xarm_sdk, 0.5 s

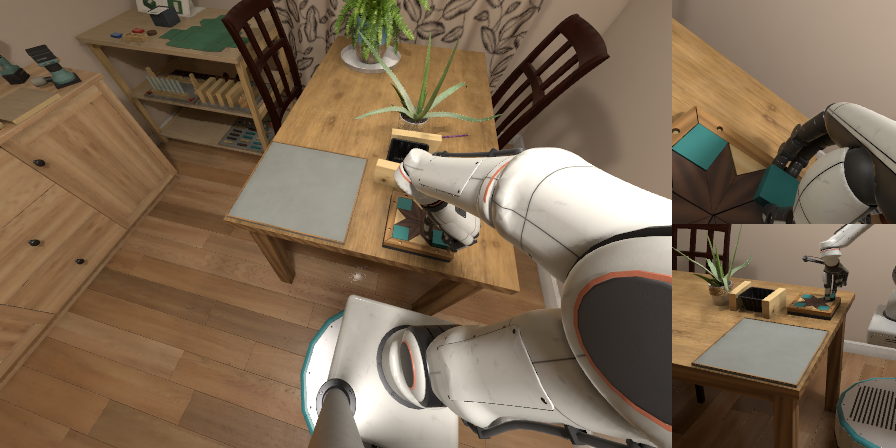R 407 -39 62, 1 -2 -100, 2 -100 2, 42, tips 21 36 176, 34 99 178, 9 99 178, -15 61 80, -31 59 72. Base. Camera 6 175 668, 50 14 -85, 27 -96 0
arm.set_servo_cartesian([407.4, -38.6, 61.6, 178.8, -0.7, 1.0])
arm.set_gripper_position(262)
arm.move_thumb(20.8, 35.9, 176.4)
arm.move_index(33.6, 99.2, 178.0)
arm.move_middle(9.0, 99.3, 178.0)
arm.move_ring(-14.5, 61.3, 79.7)
arm.move_little(-31.0, 59.4, 72.5)
base.move(0.0, 0.0, 0.0)

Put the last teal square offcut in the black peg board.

arm.set_servo_cartesian([406.3, -39.6, 59.9, 179.3, -1.3, 0.8])
arm.set_gripper_position(292)
arm.move_thumb(21.2, 33.1, 176.4)
arm.move_index(33.6, 101.9, 178.2)
arm.move_middle(9.1, 100.9, 177.9)
arm.move_ring(-14.8, 61.8, 79.3)
arm.move_little(-30.1, 58.8, 72.1)
base.move(0.1, 0.0, 0.0)
